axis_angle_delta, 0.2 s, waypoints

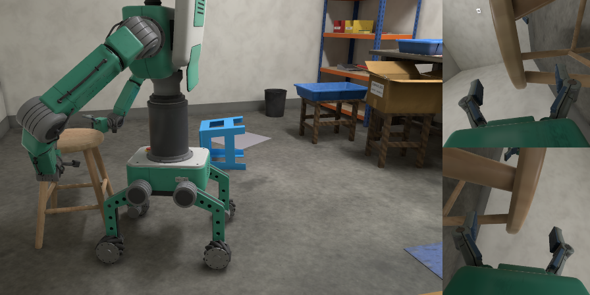R 461 -208 435, 34 94 0, 0 0 100, 116. L 442 94 433, 34 -94 1, 0 -1 -100, 116. Base. Camera -330 1432 922, 8 -94 -32, -100 -8 0

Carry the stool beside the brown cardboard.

right position: 1.7 4.4 -0.2; rotation: -0.93 0.10 0.35 0.7; gripper: 7.1
left position: 1.8 -4.5 0.1; rotation: -0.06 0.08 0.99 0.4; gripper: 6.9
